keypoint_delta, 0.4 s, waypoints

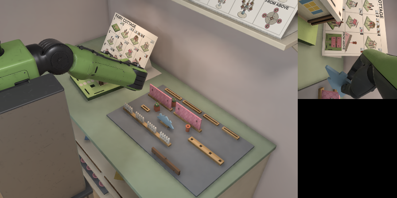R -76 896 1255, 68 73 -10, 17 -2 99, 0, tips 15 38 124, 16 54 125, 6 45 63, -11 43 56. Base. Camera 1859, 1 64 77, 100 -1 0

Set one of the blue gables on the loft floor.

R435461505504498580487496579t501513496i502488495m500500500r500500500 B500500500
